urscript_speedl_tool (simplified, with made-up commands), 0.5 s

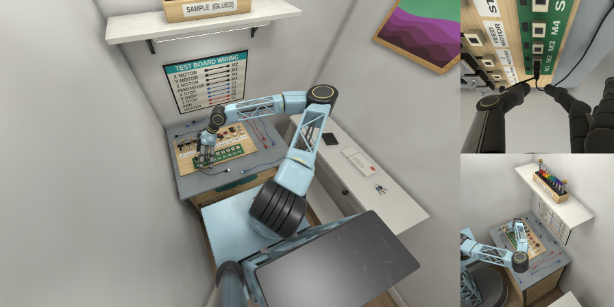R -187 790 514, -47 85 -24, 36 -6 -93, 26, tips 0 -26 176, 30 124 157, 0 24 178, -30 125 157. Base. Camera 902, 0 84 54, 100 0 0

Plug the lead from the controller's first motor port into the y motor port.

speedl(in_tool([-0.008, 0.002, -0.050, 0.00, 0.00, 0.00]), a=5)
rq_move(208)
set_thumb([0.000, 0.000, 0.000])
set_index([0.000, 0.000, 0.000])
set_middle([0.000, 0.000, 0.000])
set_ring([0.000, 0.000, 0.000])
set_base([0.000, 0.000, 0.000])
